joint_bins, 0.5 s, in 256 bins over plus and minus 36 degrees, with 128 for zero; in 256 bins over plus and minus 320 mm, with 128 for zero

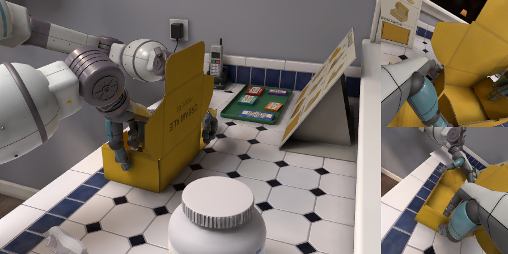R joints 102 32 -70 96 95 -70 -31, 710 35 65, 0 -1 -100, 1 100 -1, 5, tips 22 41 152, 24 77 154, 9 56 79. L joints 57 65 -32 110 90 -39 48, 714 241 53, -1 -83 -56, -100 -5 9, 119, tips 21 29 143, 30 -144 144, 6 -145 145. Torso joints 425. Base. Camera 1149 -580 474, -39 82 -41, 90 43 0

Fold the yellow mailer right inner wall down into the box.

124 128 127 127 125 131 126 0 128 129 128 128 128 128 128 128 128 128 128 128 128 128 128 128 255 128 128 128 128 128 128 128 128 128 128 128 128 128
